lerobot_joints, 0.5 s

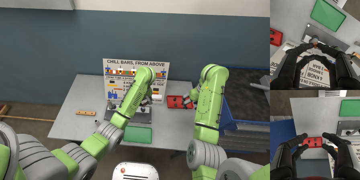R joints 12 -23 82 54 119 149 16, 463 -281 1041, 0 0 -100, -1 100 0, 39, tips 18 -27 146, 18 28 146, -18 28 147, -18 -27 146. L joints -27 11 29 74 118 150 81, 494 -10 980, 0 0 -100, -43 90 0, 7, tips 19 12 144, 18 -11 144, -18 -4 142, -18 5 141. Torso joints 830. Base. Head 5 55. Camera 105 5 1666, 57 5 -82, 9 -100 0
{"right_j1.pos": 12.3, "right_j2.pos": -23.4, "right_j3.pos": 82.5, "right_j4.pos": 54.2, "right_j5.pos": 118.7, "right_j6.pos": 149.4, "right_j7.pos": 16.1, "right_grip.pos": 31, "right_thumb_x.pos": 18.1, "right_thumb_y.pos": -27.2, "right_thumb_z.pos": 146.2, "right_index_x.pos": 18.4, "right_index_y.pos": 27.9, "right_index_z.pos": 146.4, "right_middle_x.pos": -18.4, "right_middle_y.pos": 27.9, "right_middle_z.pos": 146.6, "right_ring_x.pos": -18.4, "right_ring_y.pos": -27.5, "right_ring_z.pos": 146.4, "left_j1.pos": -26.8, "left_j2.pos": 10.9, "left_j3.pos": 28.5, "left_j4.pos": 74.1, "left_j5.pos": 118.0, "left_j6.pos": 149.8, "left_j7.pos": 80.7, "left_grip.pos": 5, "left_thumb_x.pos": 19.2, "left_thumb_y.pos": 11.8, "left_thumb_z.pos": 144.3, "left_index_x.pos": 18.4, "left_index_y.pos": -11.0, "left_index_z.pos": 144.3, "left_middle_x.pos": -18.4, "left_middle_y.pos": -4.3, "left_middle_z.pos": 141.6, "left_ring_x.pos": -18.4, "left_ring_y.pos": 4.9, "left_ring_z.pos": 141.5, "t1.pos": 829.6, "forward.pos": 0.0, "left.pos": 0.0, "turn_left.pos": 0.0, "pan.pos": 4.9, "tilt.pos": 54.9}

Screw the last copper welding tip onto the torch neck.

{"right_j1.pos": 12.3, "right_j2.pos": -23.4, "right_j3.pos": 82.5, "right_j4.pos": 54.2, "right_j5.pos": 118.7, "right_j6.pos": 149.4, "right_j7.pos": 16.0, "right_grip.pos": 31, "right_thumb_x.pos": 18.1, "right_thumb_y.pos": -26.4, "right_thumb_z.pos": 146.1, "right_index_x.pos": 18.4, "right_index_y.pos": 27.6, "right_index_z.pos": 146.4, "right_middle_x.pos": -18.4, "right_middle_y.pos": 28.1, "right_middle_z.pos": 146.6, "right_ring_x.pos": -18.4, "right_ring_y.pos": -27.7, "right_ring_z.pos": 146.4, "left_j1.pos": -27.2, "left_j2.pos": 10.4, "left_j3.pos": 31.0, "left_j4.pos": 71.2, "left_j5.pos": 120.7, "left_j6.pos": 147.2, "left_j7.pos": 61.4, "left_grip.pos": 0, "left_thumb_x.pos": 18.9, "left_thumb_y.pos": -16.8, "left_thumb_z.pos": 127.3, "left_index_x.pos": 18.4, "left_index_y.pos": 29.9, "left_index_z.pos": 115.1, "left_middle_x.pos": -18.4, "left_middle_y.pos": 28.5, "left_middle_z.pos": 117.7, "left_ring_x.pos": -18.4, "left_ring_y.pos": -27.9, "left_ring_z.pos": 117.6, "t1.pos": 829.6, "forward.pos": 0.1, "left.pos": 0.0, "turn_left.pos": 0.0, "pan.pos": 5.0, "tilt.pos": 54.9}
